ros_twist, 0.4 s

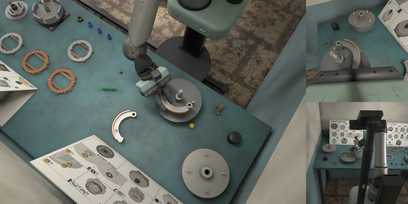R 569 202 97, 20 72 -67, 96 -27 0, 24. Camera 811 318 863, -27 -19 -94, -58 81 0

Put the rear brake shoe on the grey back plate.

twist: {linear: {x: 0.001, y: 0.003, z: -0.061}, angular: {x: -0.01, y: 0.00, z: 0.00}}
gripper: {position: 0.000}
